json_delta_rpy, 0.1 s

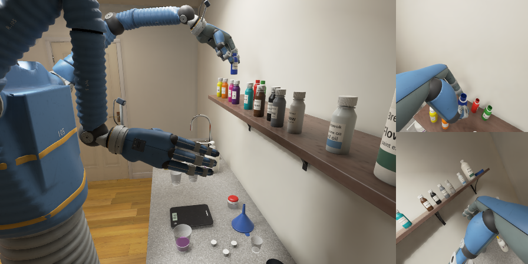R 650 -243 515, 81 43 -40, 51 -86 9, 154, tips 26 -17 196, 37 167 199, 7 168 200, -22 168 194. L 922 188 822, 42 -45 -79, -73 -68 -1, 16, tips 26 -44 198, 29 -99 200, 11 -72 102, -18 -69 90. Camera 553 -909 781, 16 94 -29, 99 -17 0

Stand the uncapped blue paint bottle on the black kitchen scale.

{"right": {"position": {"x": 0.0, "y": 0.1, "z": 0.0}}, "left": {"position": {"x": -22.3, "y": -5.5, "z": -0.3}, "rotation": {"roll": 0.0, "pitch": 0.0, "yaw": 0.2}, "grip": 0.00}}
